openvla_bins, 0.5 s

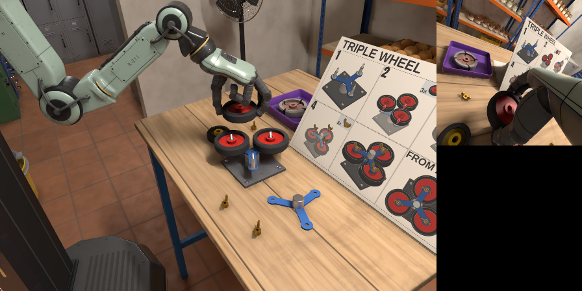R 54 -94 844, 10 81 57, 99 -1 -17, 81, tips 19 5 149, 31 106 150, 8 106 150, -14 52 67. Camera 1377, -9 -82 -57

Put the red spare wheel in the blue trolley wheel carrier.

140 177 63 130 135 133 147 128 128 128 128 128 128 128 128 128 128 128 128
